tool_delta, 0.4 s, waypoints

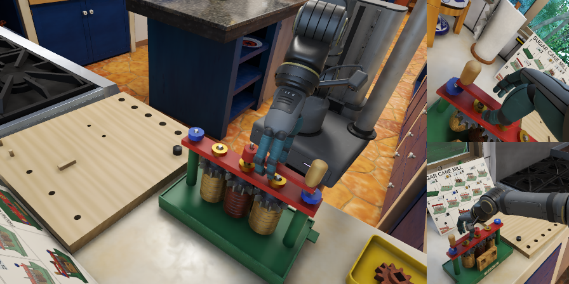R 131 288 334, 7 99 -10, -60 -4 -80, 37, tips 12 14 104, 17 64 106, 4 64 105. Base. Camera 471, 7 61 79, 99 -11 0

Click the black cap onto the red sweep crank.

R497500453500500500501t500499500i500500500m500500500 B500500500
